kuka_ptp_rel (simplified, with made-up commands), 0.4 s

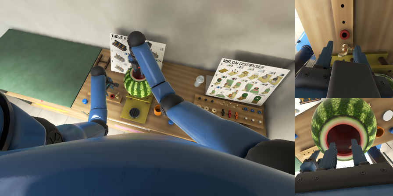R joints -34 37 74 0 -111 -124, 546 96 314, 1 0 -100, -38 -93 -1, 36. L joints 13 9 85 0 -94 52, 484 313 132, 0 1 -100, 91 -42 0, 50. Torso joints 839. Base. Camera 89 5 962, 40 4 -91, 9 -100 0

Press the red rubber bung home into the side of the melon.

L: PTP_REL {A1 0.18, A2 1.07, A3 -5.34, A4 0.42, A5 3.66, A6 -0.15}
